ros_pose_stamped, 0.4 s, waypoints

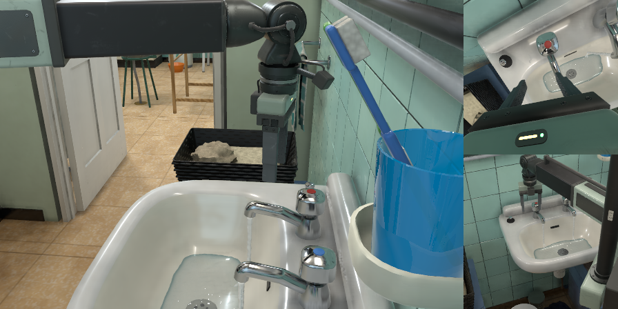R 371 657 172, -1 0 -100, 56 -83 0, 72. Camera 879 150 508, -72 57 -40, 62 78 0
pose: {position: {x: 0.3713, y: 0.6572, z: 0.1718}, orientation: {x: -0.956, y: -0.292, z: 0.003, w: 0.001}}
gripper: {position: 0.0720}

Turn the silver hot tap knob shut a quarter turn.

pose: {position: {x: 0.4542, y: 0.6709, z: 0.1717}, orientation: {x: -0.938, y: -0.347, z: 0.002, w: 0.001}}
